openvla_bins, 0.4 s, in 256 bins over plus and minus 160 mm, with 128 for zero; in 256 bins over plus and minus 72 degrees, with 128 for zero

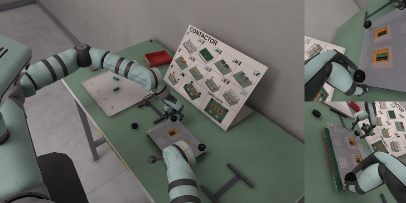R 89 206 824, -1 70 71, 33 -67 67, 12, tips 14 22 104, 12 56 105, 5 37 53. L 88 66 970, 0 71 71, -97 -16 17, 27, tips 13 -12 105, 12 -66 106, 6 -36 62. Base. Camera 1647, 0 -71 -70

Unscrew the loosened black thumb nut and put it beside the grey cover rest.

127 128 128 128 111 111 0 127 128 128 128 128 128 128 128 128 128 128 128 128 128 128 87 128 128 128 128 128 128 128 128 128 128 128 128
